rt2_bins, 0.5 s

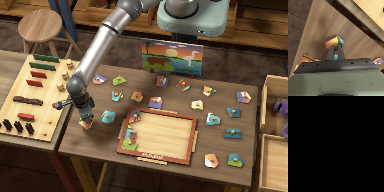R 697 -277 66, 0 0 -100, -78 -62 0, 11. Base. Camera 1502 222 1480, -55 -17 -81, -22 97 -5

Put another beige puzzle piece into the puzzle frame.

0 124 153 128 129 128 198 236 128 128 128
